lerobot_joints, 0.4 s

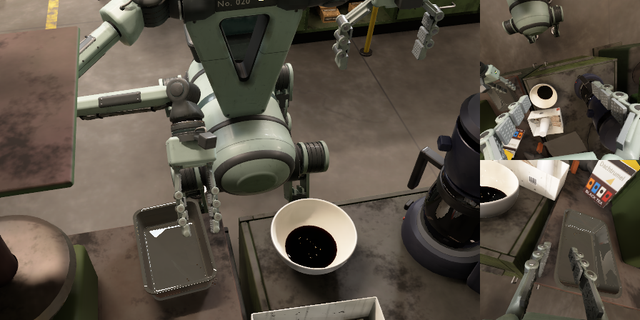R joints 62 53 -63 131 -147 88 60, 584 -181 39, 77 -3 -64, 7 -99 13, 40. L joints 134 27 -101 73 126 -110 49, 530 130 319, 0 0 -100, 0 100 0, 116. Torso joints 233. Camera 1119 -208 784, -67 13 -73, 19 98 0
{"right_j1.pos": 62.4, "right_j2.pos": 53.3, "right_j3.pos": -62.5, "right_j4.pos": 131.5, "right_j5.pos": -147.4, "right_j6.pos": 87.8, "right_j7.pos": 60.2, "right_grip.pos": 34, "left_j1.pos": 134.4, "left_j2.pos": 26.9, "left_j3.pos": -100.9, "left_j4.pos": 72.9, "left_j5.pos": 125.5, "left_j6.pos": -110.5, "left_j7.pos": 48.8, "left_grip.pos": 100, "t1.pos": 233.4}

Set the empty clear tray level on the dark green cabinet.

{"right_j1.pos": 63.3, "right_j2.pos": 53.5, "right_j3.pos": -61.7, "right_j4.pos": 132.3, "right_j5.pos": -145.9, "right_j6.pos": 89.0, "right_j7.pos": 60.0, "right_grip.pos": 34, "left_j1.pos": 134.4, "left_j2.pos": 26.9, "left_j3.pos": -100.9, "left_j4.pos": 72.9, "left_j5.pos": 125.5, "left_j6.pos": -110.5, "left_j7.pos": 48.8, "left_grip.pos": 100, "t1.pos": 233.4}
